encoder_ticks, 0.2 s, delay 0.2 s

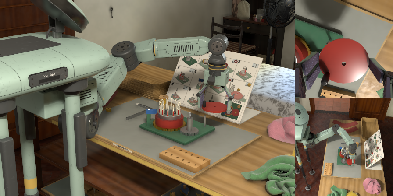R joints -23 114 83 84 67 98 97, 726 -210 134, 1 0 -100, 33 -94 1, 99. Torso joints 582. Base. Camera -648 -1124 763, 69 64 -34, 68 -73 1
1787,3348,2994,3002,2808,3166,3147,99,582,0,0,2048

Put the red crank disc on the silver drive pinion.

1631,3342,2904,3203,2771,3172,2693,90,581,0,0,2048
